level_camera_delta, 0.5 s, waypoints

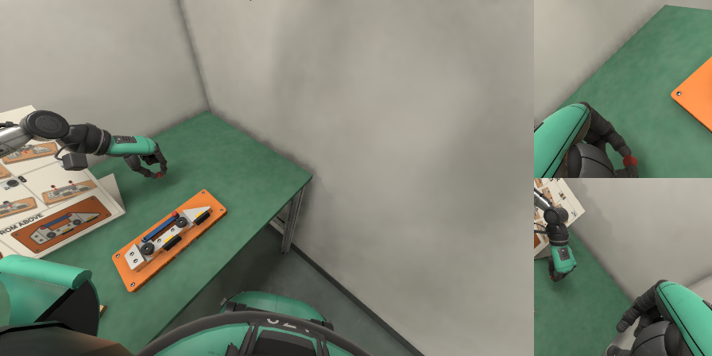R -43 27 384, 0 100 0, -91 0 42, 8, tips 15 31 125, 15 63 125, 6 43 74, -10 40 66, -21 39 59. L -319 382 332, 0 100 0, -77 0 -64, 3, tips 15 -34 124, 16 -58 125, 7 -45 63, -10 -42 56, -22 -41 51. Base. Camera 453, -1 78 63, 100 2 0

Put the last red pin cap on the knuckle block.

R500500500500500500499t500500500i500500500m500500500r500500499l500500500 L510499373500554501497t500492498i501508497m500501501r500500500l500500500 B500500500
